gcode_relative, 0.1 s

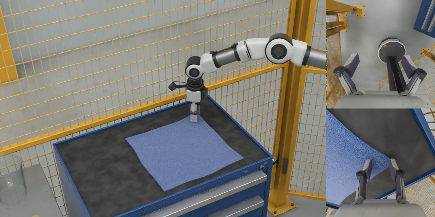R 584 -677 978, 0 0 -100, -67 -74 0, 42. L 563 247 1147, 0 0 -100, 0 -100 0, 96. Camera 1354 716 2148, -34 -74 -58, -90 44 -4

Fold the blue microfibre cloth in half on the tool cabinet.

T1 G91 G1 X0.2 Y0.7 Z-0.6 A-0.1 B0.2 C0.0 S35.9
